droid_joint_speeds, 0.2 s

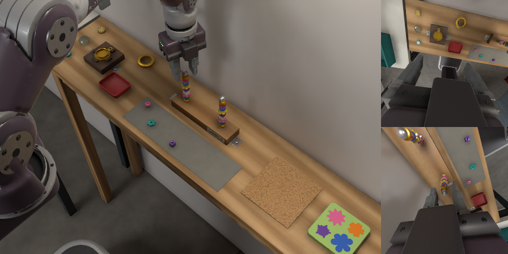R joints -14 58 20 66 0 37 123, 535 -71 138, 0 0 -100, -94 34 0, 34. L joints 0 34 18 90 0 38 0, 490 188 258, 0 0 -100, 0 -100 0, 94. Torso joints 910. Base. Camera -2 -655 976, 41 44 -80, 69 -72 -5

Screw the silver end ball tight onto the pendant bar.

[0.00, 0.00, 0.00, 0.00, 0.00, 0.00, 0.00, 0.62, 0.00, 0.00, 0.00, 0.00, 0.00, 0.00, 0.00, 0.00, 0.000, 0.000, 0.000, 0.00]
